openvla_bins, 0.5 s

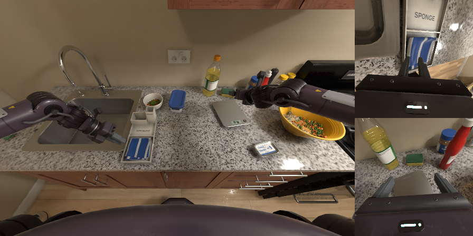R 344 -130 641, 12 -26 96, 99 11 -9, 100. L -266 110 556, 50 55 67, 86 -33 -38, 20. Base. Head 0 50. Camera 576, 0 -64 -77

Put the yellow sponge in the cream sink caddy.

128 128 128 128 128 128 231 119 118 115 128 128 128 46 128 128 128 128 128
